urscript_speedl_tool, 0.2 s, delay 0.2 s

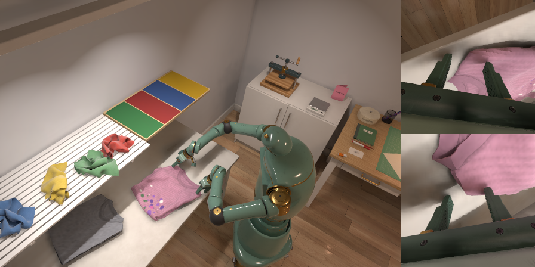R -47 1492 1200, -55 83 -1, -54 -37 -76, 54. L 122 1494 994, -40 92 -3, -82 -37 -43, 53. Base. Camera 2302, 5 70 71, 100 -8 0

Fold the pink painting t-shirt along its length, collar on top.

speedl(in_tool([0.012, 0.015, 0.016, 0.02, 0.00, -0.01]), a=5) # right
rq_move(175) # right
speedl(in_tool([-0.001, 0.014, 0.014, 0.00, 0.00, 0.00]), a=5) # left
rq_move(175) # left
set_base([0.000, 0.000, 0.00])
